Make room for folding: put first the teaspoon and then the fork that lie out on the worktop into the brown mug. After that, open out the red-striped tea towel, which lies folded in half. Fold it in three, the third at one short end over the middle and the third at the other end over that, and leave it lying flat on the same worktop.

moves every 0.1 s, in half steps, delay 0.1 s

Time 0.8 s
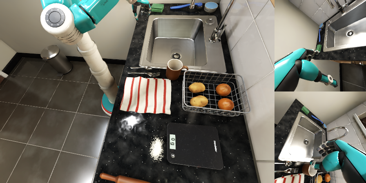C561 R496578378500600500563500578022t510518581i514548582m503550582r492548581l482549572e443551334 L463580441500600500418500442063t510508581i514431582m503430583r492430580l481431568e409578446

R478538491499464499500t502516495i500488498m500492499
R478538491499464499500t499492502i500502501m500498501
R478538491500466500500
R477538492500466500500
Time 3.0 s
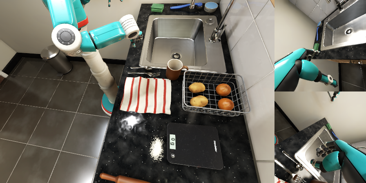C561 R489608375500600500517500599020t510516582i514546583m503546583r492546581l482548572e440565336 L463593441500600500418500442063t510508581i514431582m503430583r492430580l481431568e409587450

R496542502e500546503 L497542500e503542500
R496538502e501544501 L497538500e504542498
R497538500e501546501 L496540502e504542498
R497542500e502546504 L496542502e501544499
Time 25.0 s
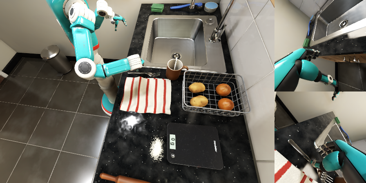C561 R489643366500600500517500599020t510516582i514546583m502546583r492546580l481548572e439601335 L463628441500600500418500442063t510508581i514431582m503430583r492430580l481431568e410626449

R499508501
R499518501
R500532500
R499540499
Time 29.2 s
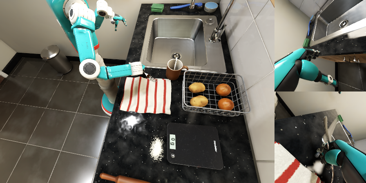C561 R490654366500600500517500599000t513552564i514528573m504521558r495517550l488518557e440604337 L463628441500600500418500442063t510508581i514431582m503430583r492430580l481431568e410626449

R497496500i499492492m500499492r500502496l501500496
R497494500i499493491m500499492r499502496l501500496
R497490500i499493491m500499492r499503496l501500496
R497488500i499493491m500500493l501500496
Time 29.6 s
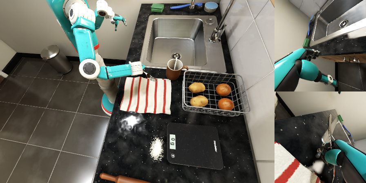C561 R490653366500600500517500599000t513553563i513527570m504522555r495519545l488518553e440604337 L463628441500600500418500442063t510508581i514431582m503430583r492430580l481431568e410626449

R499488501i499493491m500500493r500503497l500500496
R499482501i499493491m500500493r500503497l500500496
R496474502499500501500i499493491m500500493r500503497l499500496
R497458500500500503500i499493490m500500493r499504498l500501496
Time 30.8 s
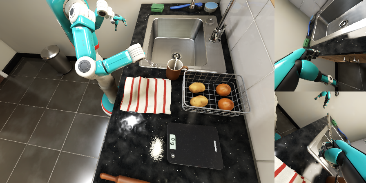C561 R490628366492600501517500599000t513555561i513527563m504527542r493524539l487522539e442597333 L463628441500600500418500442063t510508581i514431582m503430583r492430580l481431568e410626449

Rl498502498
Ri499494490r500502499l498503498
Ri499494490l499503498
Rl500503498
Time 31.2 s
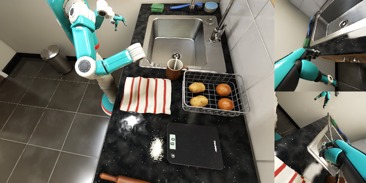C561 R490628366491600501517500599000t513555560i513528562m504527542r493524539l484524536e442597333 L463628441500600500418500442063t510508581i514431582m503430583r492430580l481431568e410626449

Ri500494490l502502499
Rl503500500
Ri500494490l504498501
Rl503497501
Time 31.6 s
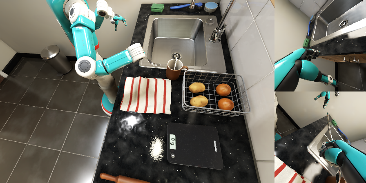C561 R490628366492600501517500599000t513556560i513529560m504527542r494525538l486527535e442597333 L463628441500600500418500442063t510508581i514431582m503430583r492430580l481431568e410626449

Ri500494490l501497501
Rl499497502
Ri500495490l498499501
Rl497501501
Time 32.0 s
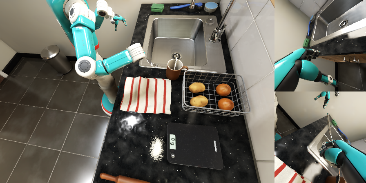C561 R490628366492600501517500599000t513556560i513529560m504527542r494525539l487523537e442597333 L463628441500600500418500442063t510508581i514431582m503430583r492430580l481431568e410626449

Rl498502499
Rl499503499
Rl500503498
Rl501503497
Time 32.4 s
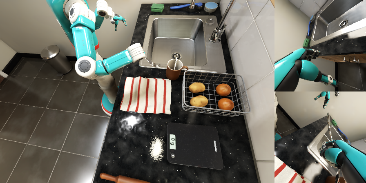C561 R490628366492600501517500599000t513556559i513529559m504527542r494525538l484525537e442597333 L463628441500600500418500442063t510508581i514431582m503430583r492430580l481431568e410626449

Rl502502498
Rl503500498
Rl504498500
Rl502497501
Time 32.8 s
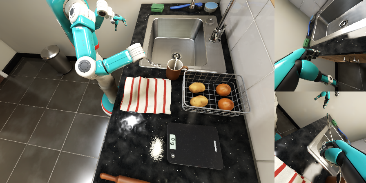C561 R490628366492600501517500599000t513556559i513529559m504527542r494525538l487527534e442597333 L463628441500600500418500442063t510508581i514431582m503430583r492430580l481431568e410626449

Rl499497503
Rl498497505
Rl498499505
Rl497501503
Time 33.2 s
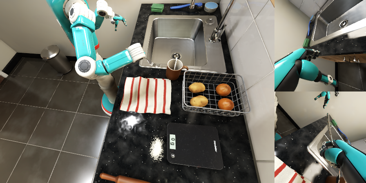C561 R490628366492600501517500599000t513556559i513529559m504527542r494525539l486523537e442597333 L463628441500600500418500442063t510508581i514431582m503430583r492430580l481431568e410626449

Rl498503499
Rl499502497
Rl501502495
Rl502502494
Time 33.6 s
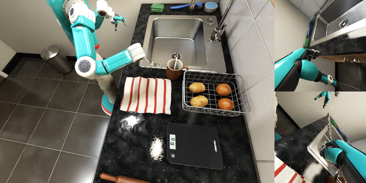C561 R490628366492600501517500599000t513556559i513529559m504527542r494525538l484525538e442597333 L463628441500600500418500442063t510508581i514431582m503430583r492430580l481431568e410626449

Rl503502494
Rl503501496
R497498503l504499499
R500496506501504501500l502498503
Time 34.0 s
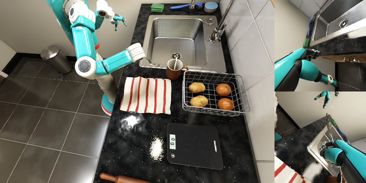C561 R490628366492600501517500599000t513556559i513529559m504527542r494525538l487527532e442597333 L463628441500600500418500442063t510508581i514431582m503430583r492430580l481431568e410626449

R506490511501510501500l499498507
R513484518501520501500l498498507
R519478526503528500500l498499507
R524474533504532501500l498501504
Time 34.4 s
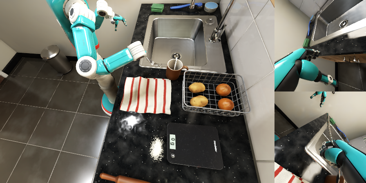C561 R492626369490599503527499596000t513556559i513529559m504527542r494525539l486524539e444597334 L463628441500600500418500442063t510508581i514431582m503430583r492430580l481431568e410626449

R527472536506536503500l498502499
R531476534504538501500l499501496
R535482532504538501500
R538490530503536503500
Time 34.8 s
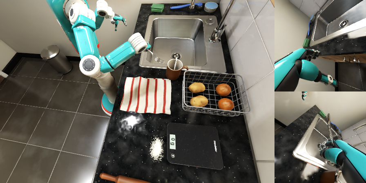C561 R499621376491599509551497586000t513556559i513529559m504527542r494525538l484525538e449596334 L463628441500600500418500442063t510508581i514431582m503430583r492430580l481431568e410626449

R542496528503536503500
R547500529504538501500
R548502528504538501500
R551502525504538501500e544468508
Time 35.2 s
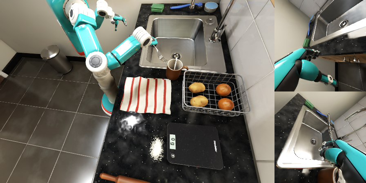C561 R507620382491599513569497572000t513556559i513529559m504527542r494525538l484525537e455594335 L463628441500600500418500442063t510508581i514431582m503430583r492430580l481431568e410626449

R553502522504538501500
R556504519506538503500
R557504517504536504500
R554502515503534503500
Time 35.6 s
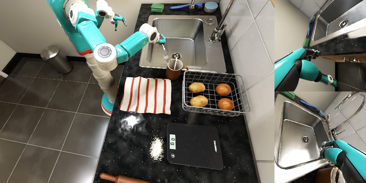C561 R521622387493598519588497547000t513556559i513529559m504527542r494525538l484525537e467583339 L463628441500600500418500442063t510508581i514431582m503430583r492430580l481431568e410626449

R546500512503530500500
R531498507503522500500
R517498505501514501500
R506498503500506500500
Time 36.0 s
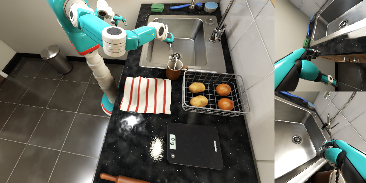C561 R530622390496597522595497530000t513556559i513529559m504527542r494525538l484525537e475572344 L463628441500600500418500442063t510508581i514431582m503430583r492430580l481431568e410626449

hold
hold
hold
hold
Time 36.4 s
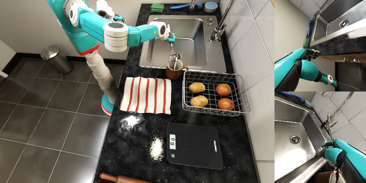C561 R531622390496597522596497528000t513556559i513529559m504527542r494525538l484525537e475572345 L463628441500600500418500442063t510508581i514431582m503430583r492430580l481431568e410626449

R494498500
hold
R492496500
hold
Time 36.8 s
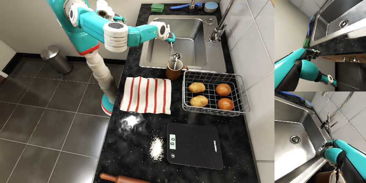C561 R531622390496597522596497528000t513556559i513529559m504527542r494525538l484525537e475572345 L463628441500600500418500442063t510508581i514431582m503430583r492430580l481431568e410626449

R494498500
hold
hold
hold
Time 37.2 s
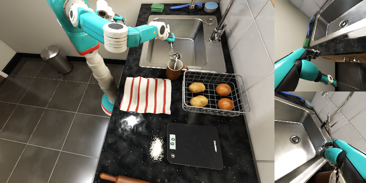C561 R531622390496597522596497528000t513556559i513529559m504527542r494525538l484525537e475572345 L463628441500600500418500442063t510508581i514431582m503430583r492430580l481431568e410626449

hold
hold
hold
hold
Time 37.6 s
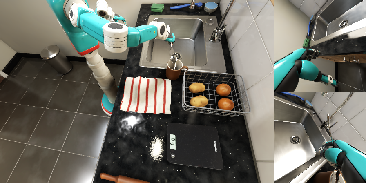C561 R531622390496597522596497528000t513556559i513529559m504527542r494525538l484525537e475572345 L463628441500600500418500442063t510508581i514431582m503430583r492430580l481431568e410626449

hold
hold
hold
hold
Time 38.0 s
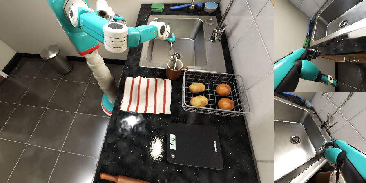C561 R531622390496597522596497528000t513556559i513529559m504527542r494525538l484525537e475572345 L463628441500600500418500442063t510508581i514431582m503430583r492430580l481431568e410626449

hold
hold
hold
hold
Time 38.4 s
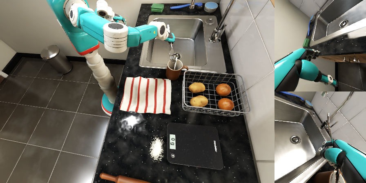C561 R531622390496597522596497528000t513556559i513529559m504527542r494525538l484525537e475572345 L463628441500600500418500442063t510508581i514431582m503430583r492430580l481431568e410626449

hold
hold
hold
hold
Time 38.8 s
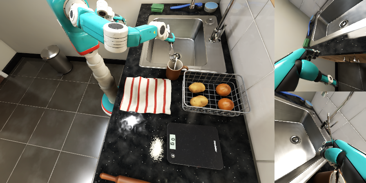C561 R531622390496597522596497528000t513556559i513529559m504527542r494525538l484525537e475572345 L463628441500600500418500442063t510508581i514431582m503430583r492430580l481431568e410626449

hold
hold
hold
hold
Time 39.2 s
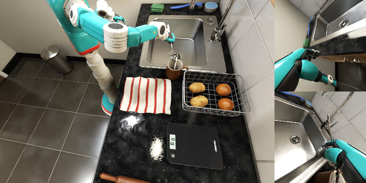C561 R531622390496597522596497528000t513556559i513529559m504527542r494525538l484525537e475572345 L463628441500600500418500442063t510508581i514431582m503430583r492430580l481431568e410626449

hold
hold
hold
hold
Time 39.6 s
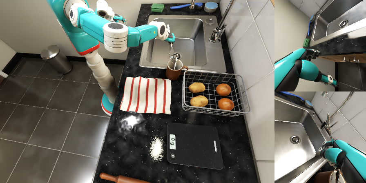C561 R531622390496597522596497528000t513556559i513529559m504527542r494525538l484525537e475572345 L463628441500600500418500442063t510508581i514431582m503430583r492430580l481431568e410626449

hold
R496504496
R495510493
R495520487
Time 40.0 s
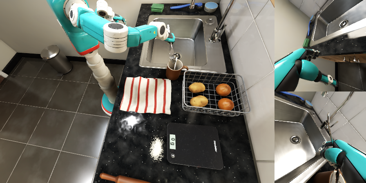C561 R531623390496597522596497528000t513556559i513529559m504527542r494525538l484525537e475572345 L463628441500600500418500442063t510508581i514431582m503430583r492430580l481431568e410626449

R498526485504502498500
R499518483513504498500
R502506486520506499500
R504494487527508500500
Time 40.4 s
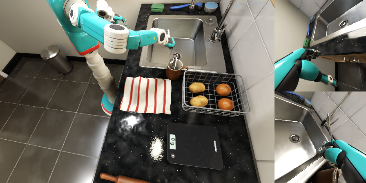C561 R532628386497596528596495526000t513556559i513529559m504527542r494525538l484525537e474574344 L463628441500600500418500442063t510508581i514431582m503430583r492430580l481431568e410626449

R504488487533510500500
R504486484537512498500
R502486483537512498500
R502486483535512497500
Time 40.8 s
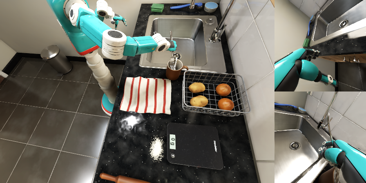C561 R534626384500586550598490517000t513556559i513529559m504527542r494525538l484525537e471579341 L463628441500600500418500442063t510508581i514431582m503430583r492430580l481431568e410626449

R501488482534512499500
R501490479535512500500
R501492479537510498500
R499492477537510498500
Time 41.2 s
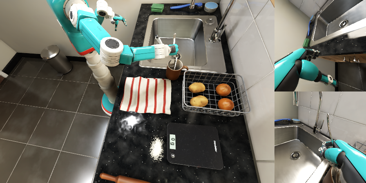C561 R536624380506571570599487506000t513556559i513529559m504527542r494525538l484525537e466588339 L463628441500600500418500442063t510508581i514431582m503430583r492430580l481431568e410626449

R499494477537510498500
R499494475535512500500
R498494476533510500500l499501499e487548518
R496496480525508499500l499501498
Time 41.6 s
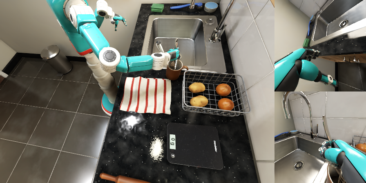C561 R537623376511553584599486496000t513556559i513529559m504527542r494525538l484525537e463596341 L463628441500600500418500442063t510508581i514431582m503430583r492430580l481431568e410626449

R498496487517506499500
R497496494508504500500
hold
hold
